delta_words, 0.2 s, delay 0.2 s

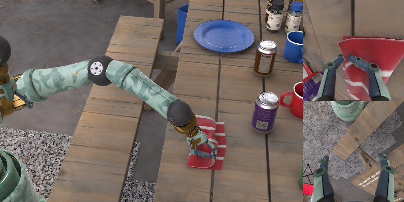R -318 714 791, 0 100 0, 80 0 59, 83, tips 0 -50 96, 0 49 97. L 169 963 888, 53 84 -12, -82 54 19, 0, tips 0 -4 90, 0 -10 98. Camera 1279, 0 65 76, 100 -1 0

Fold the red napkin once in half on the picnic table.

R right 0 tipaway 0 L left 3 up 12 away 3 tipright 1t500497498i500507497
